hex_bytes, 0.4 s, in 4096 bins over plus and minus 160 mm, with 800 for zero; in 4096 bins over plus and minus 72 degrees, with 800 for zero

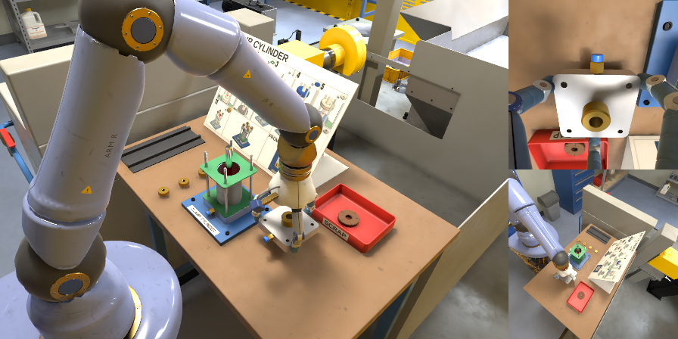R 86 589 532, 0 100 0, -17 0 98, 101, tips 0 -56 146, 54 33 146, -48 30 146. Base. Camera 646, 2 64 77, 100 -3 0

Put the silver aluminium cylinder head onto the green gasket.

7F38076AF80080080064A800800800800800800800800800800800800
